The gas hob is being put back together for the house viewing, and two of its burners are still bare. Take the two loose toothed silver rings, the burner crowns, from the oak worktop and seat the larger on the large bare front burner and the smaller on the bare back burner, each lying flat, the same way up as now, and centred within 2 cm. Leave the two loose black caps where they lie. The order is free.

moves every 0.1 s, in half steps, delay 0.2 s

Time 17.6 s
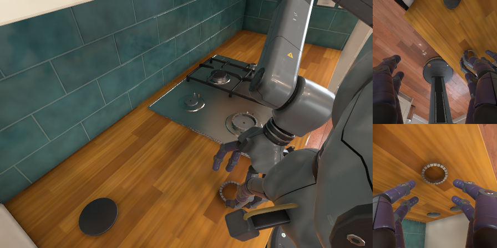C544 R526622321459591491521500402084t522448676i522551676m478551676r478449676e585520419 L531580271500600500483500598151t522588676i522412676m478412676r478588676e603542198

R498510498
R494522497
R494534499
R498540500
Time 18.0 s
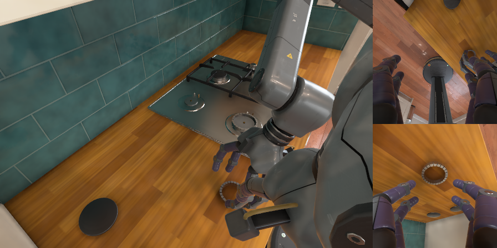C544 R526623321459591491521499402084t522448676i522551676m478551676r478449676e584520419 L531580271500600500483500598151t522588676i522412676m478412676r478588676e603542198

R500532500
R500518500
R502508500
hold
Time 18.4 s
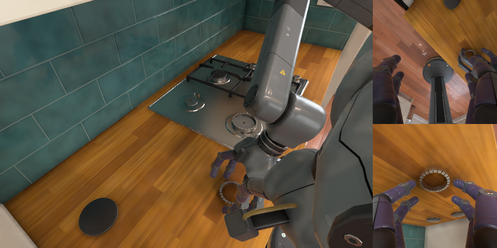C544 R525630320459591491521500402084t522448676i522551676m478551676r478449676e582522416 L531580271500600500483500598151t522588676i522412676m478412676r478588676e603542198

Ri500501501
hold
Rt500504500i500496501m500496500r500504500
Rt500512500i500488500m500488500r500512500
Rt500512500
Rt500512500i500488500m500488500r500512500
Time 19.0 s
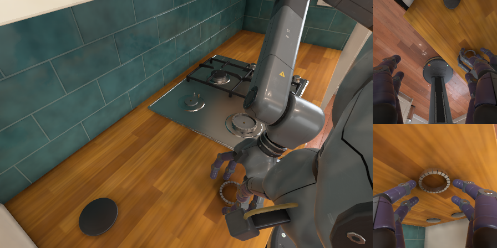C544 R525631320459591490521499402081t522450676i522550676m478550676r478450676e581522416 L531580271500600500483500598151t522588676i522412676m478412676r478588676e603542198

Rm500488500r500512500
Rt500499500i500501500m500488500r500512500
Rt500505499i500492499m500495499r500505499
Rt500514496i500478495m500486495r500514495
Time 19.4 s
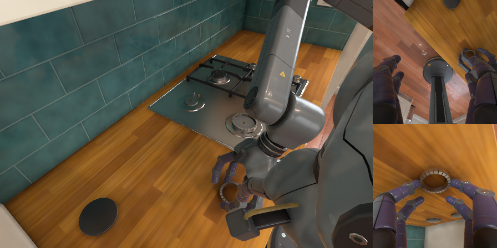C544 R525631320459591491521499402066t522458676i522544676m478534676r478465676e581522416 L531580271500600500483500598151t522588676i522412676m478412676r478588676e603542198

Rt500524494i500466491m500476490r500524490
Rt500525494i500463490m500476491r500524491
Rt500527493i500460489m500482493r500518493
Rt500527493m500492498r500508498
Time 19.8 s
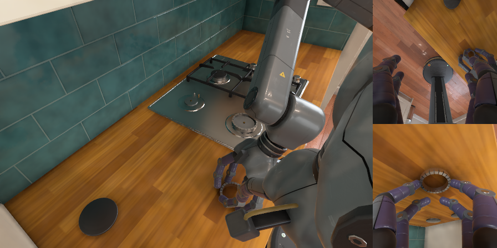C544 R525631320459591490521499402064t522460675i522543675m478515670r478485670e581522416 L531580271500600500483500598151t522588676i522412676m478412676r478588676e603542198

hold
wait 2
R500488502
R500472502
R499452510e520494522
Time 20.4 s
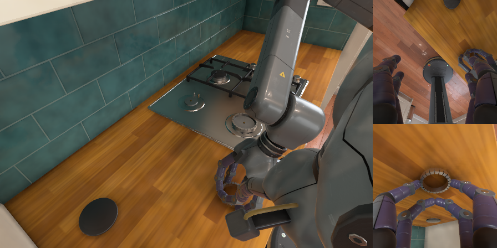C544 R525631320459591490521499402063t522461675i522543675m478508668r478492668e581522416 L531580271500600500483500598151t522588676i522412676m478412676r478588676e603542198

R496438522e530496535
R491446547e541504550
R483462570e551516565
R479482587e553532569
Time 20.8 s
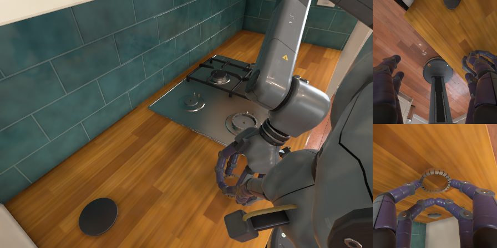C544 R525622323459591491521499402063t522461675i522543676m478508668r478492668e586521421 L531580271500600500483500598151t522588676i522412676m478412676r478588676e603542198

R477496595e555542567
R476500597e559548564
R476498597e558548554
R475496593e555548547
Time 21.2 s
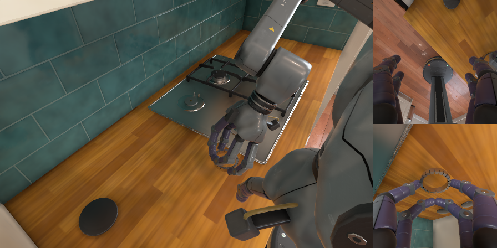C544 R521616341459591490521499402063t522461675i522543676m478508668r478492668e598528436 L531580271500600500483500598151t522588676i522412676m478412676r478588676e603542198

R473496591e550550539
R474498597
R478498601
R478498601
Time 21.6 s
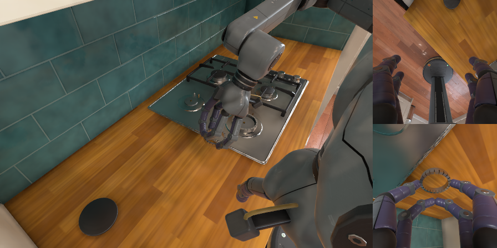C544 R516616360459591490521499402063t522461675i522543676m478508668r478492668e611539448 L531580271500600500483500598151t522588676i522412676m478412676r478588676e603542198

R478500599
R477500595
R475500593
R473498593
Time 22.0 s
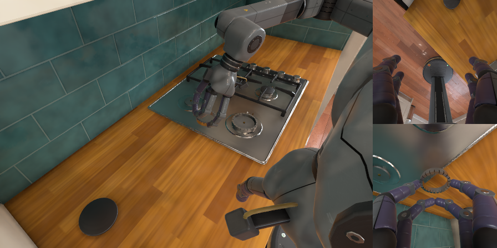C544 R510616385459591490521499402063t522461675i522543676m478508668r478492668e623552454 L531580271500600500483500598151t522588676i522412676m478412676r478588676e603542198

R473496593
R475504591
R479514587
R483522568
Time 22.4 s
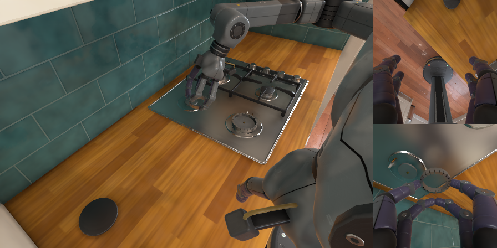C544 R504615406459591490521499402063t522461675i522543676m478508668r478492668e628560455 L531580271500600500483500598151t522588676i522412676m478412676r478588676e603542198

R487528546
R492526523
R497520508
R498510502
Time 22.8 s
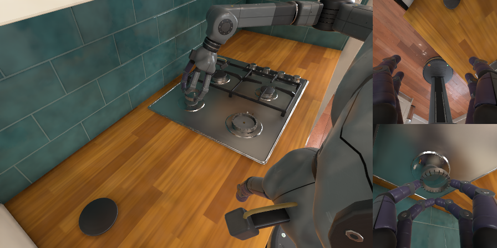C544 R501619421459591490521499402063t522461675i522543676m478508668r478492668e630562455 L531580271500600500483500598151t522588676i522412676m478412676r478588676e603542198

R500504502
hold
R500500500
hold
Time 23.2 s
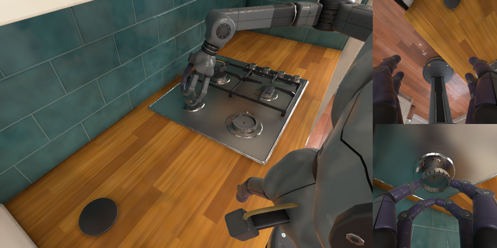C544 R500623423459591491521499402063t522461675i522543676m478508668r478492668e630562455 L531580271500600500483500598151t522588676i522412676m478412676r478588676e603542198

hold
R496504500
R494510501
R494516501
R496518498
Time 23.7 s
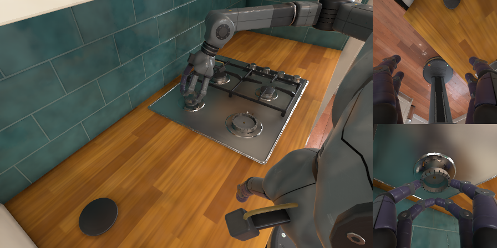C544 R499624423459591491521500402063t522461675i522543676m478508668r478492668e629561455 L531580271500600500483500598151t522588676i522412676m478412676r478588676e603542198

R498514500
R500512502
R500512502
R498508500
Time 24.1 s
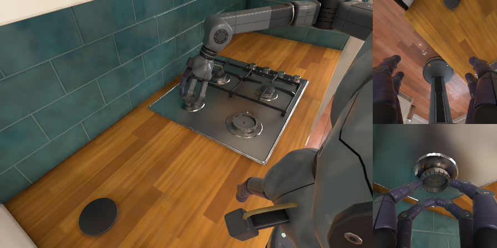C544 R498627423459591491521499402063t522461675i522543676m478508668r478492668e628560455 L531580271500600500483500598151t522588676i522412676m478412676r478588676e603542198

R498504498
R500504498
hold
R500506500
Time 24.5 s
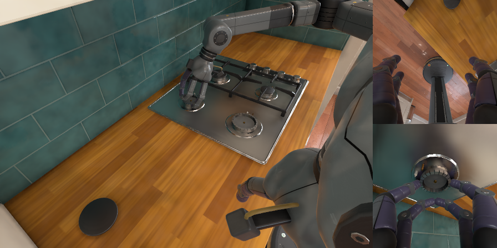C544 R498629423459591490521499402063t522461675i522542676m478508668r478492668e627559455 L531580271500600500483500598151t522588676i522412676m478412676r478588676e603542198

hold
hold
R500500500500500500500
hold
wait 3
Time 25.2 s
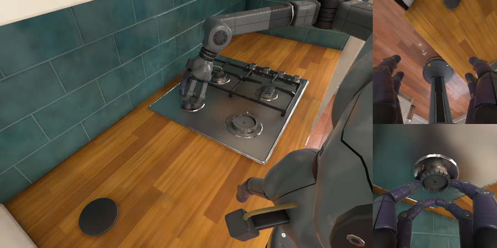C544 R498629423459591490521499402063t522461675i522543676m478508668r478492668e628559455 L531580271500600500483500598151t522588676i522412676m478412676r478588676e603542198

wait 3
Rt500519496i500471494m500497499r500503499
Rt500506499i500491499m500499500r500501500
Rt500499500i500501500m500501500r500499500
R500500500t500498500i500502500m500502500r500498500
Rt500497500i500503500m500503500r500497500
Rt500496500i500504500m500506501r500494501
Rt500488500i500512500m500527505r500473505
Rt500492500m500532506r500468506
Rt500497500i500505500m500528505r500472505
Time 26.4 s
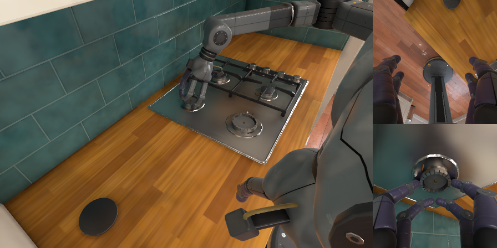C544 R498629423459591490521499402071t522456676i522546676m478511669r478489669e628559455 L531580271500600500483500598151t522588676i522412676m478412676r478588676e603542198

Rt500504500i500497500m500516503r500484503
Rt500502500i500496500m500510501r500490501
Ri500495500
R500498500502500500500t500499500m500504500r500496500
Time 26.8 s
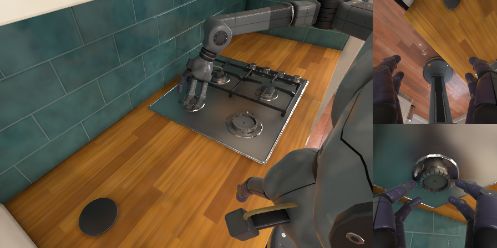C544 R498629423459591490521499402085t522450676i522555676m478543675r478457675e628559455 L531580271500600500483500598151t522588676i522412676m478412676r478588676e603542198

R500488500
R500472500
R504452500
R510438499t500495500i500504500m500505500r500495500
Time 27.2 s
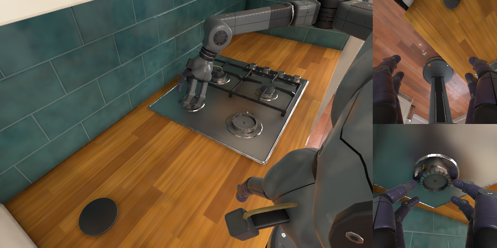C544 R498628423459591491521500402080t522451676i522550676m478549676r478451676e628559455 L531580271500600500483500598151t522588676i522412676m478412676r478588676e603542198

R518432494t500490500i500510500m500511500r500489500
R527436489500500500500r500490500
R537444484t500494500
R546452479
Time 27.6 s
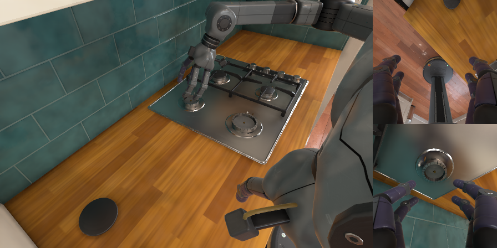C544 R500615423459591491521500402088t522446676i522553676m478553676r478447676e630562455 L531580271500600500483500598151t522588676i522412676m478412676r478588676e603542198

R558458474
R562462474
R556470478e526528497
R545478483
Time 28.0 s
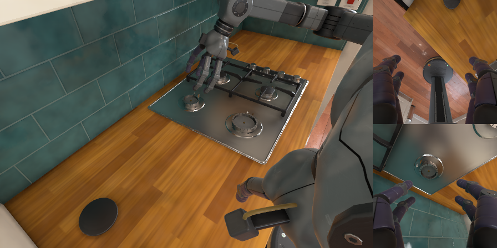C544 R508605419458590491521500402100t522440676i522560676m478559676r478440676e636572455 L531580271500600500483500598151t522588676i522412676m478412676r478588676e603542198

R533486487
R521492492
hold
R502500498
